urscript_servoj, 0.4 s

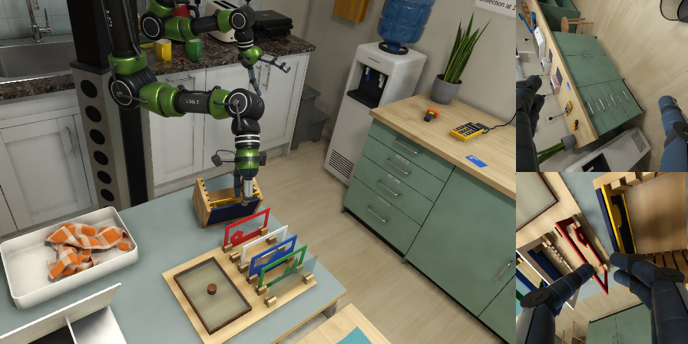R joints 8 1 105 -31 -79 -129, 500 -337 149, 2 -1 -100, -50 87 -2, 19, tips 0 -18 146, 12 17 146, -12 20 147. L joints -2 -28 139 0 -99 0, 404 212 238, 79 -2 -61, -61 2 -79, 126, tips 0 75 145, 12 -74 147, -12 -74 147. Torso joints 828. Base. Camera 686 -1028 779, -18 78 -60, 94 31 12
servoj([0.1391, 0.0150, 1.8291, -0.5480, -1.3754, -2.2496]) # right
rq_move(216) # right
set_thumb([0.000, -0.018, 0.146]) # right
set_index([0.012, 0.017, 0.146]) # right
set_middle([-0.012, 0.020, 0.147]) # right
servoj([-0.0305, -0.4917, 2.4324, -0.0001, -1.7226, 0.0034]) # left
rq_move(0) # left
set_thumb([0.000, 0.075, 0.145]) # left
set_index([0.012, -0.074, 0.147]) # left
set_middle([-0.012, -0.074, 0.147]) # left
set_torso([0.828])
set_base([0.000, 0.000, 0.0000])

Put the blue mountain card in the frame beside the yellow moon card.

servoj([0.2789, 0.2810, 1.4791, -0.4136, -1.1999, -2.4705]) # right
rq_move(218) # right
set_middle([-0.012, 0.017, 0.147]) # right
servoj([-0.0303, -0.4933, 2.4338, 0.0000, -1.7220, 0.0033]) # left
set_base([0.000, 0.000, -0.0001])
